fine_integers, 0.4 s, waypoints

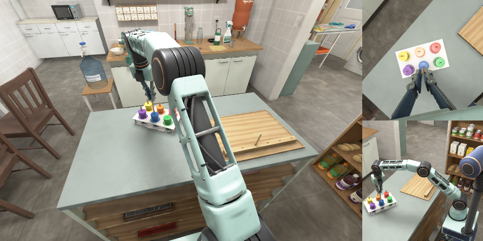R 685 111 208, 14 -10 -98, -55 -84 1, 9. Base. Camera 1 116 643, 72 -17 -67, -23 -97 0
68500,11055,20824,29456,-8801,2575,884,0,0,0

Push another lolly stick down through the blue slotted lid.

68555,11061,20152,29453,-8800,2579,3,3,-6,0
